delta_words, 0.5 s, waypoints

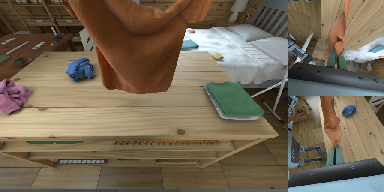R 175 9 357, -65 76 4, 5 -1 100, 4. L -172 10 356, 65 76 7, -11 0 99, 8. Base. Head 0 48. Camera 1282, 0 74 67, 100 0 0

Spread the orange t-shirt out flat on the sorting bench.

R left 1 up 41 near 8 cw 2 tipleft 4 close 4 L right 1 up 41 near 6 tipaway 1 cw 1 tipright 4 open 1 B500500500
